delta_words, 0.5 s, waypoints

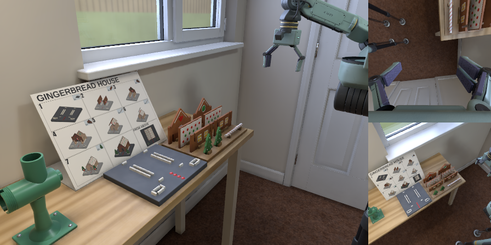R 387 195 1037, -3 100 -2, -73 -1 68, 116. Base. Camera 475, 0 38 92, 100 0 0

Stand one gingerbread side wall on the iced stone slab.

R left 88 down 59 away 6 tipnear 14 ccw 3 tipleft 11 close 65 B500500500
